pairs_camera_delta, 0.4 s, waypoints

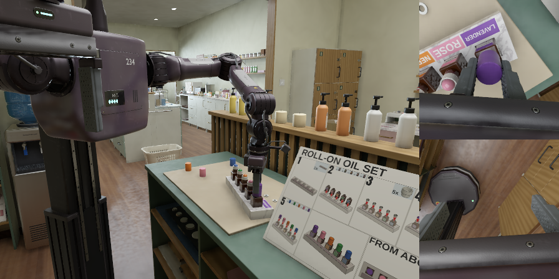R -166 -9 271, 1 97 23, -43 21 -88, 110. L 161 164 919, 0 97 23, -32 22 -92, 30. Base. Camera 478, -1 -97 -23

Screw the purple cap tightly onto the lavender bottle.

R: position x=+1 y=+0 z=-1 | L: position x=+1 y=+0 z=+1 rotation rx=+0.4 ry=-0.4 rz=-0.4 grip=+15 | base forward=+0 left=+0 turn_left=-0.1
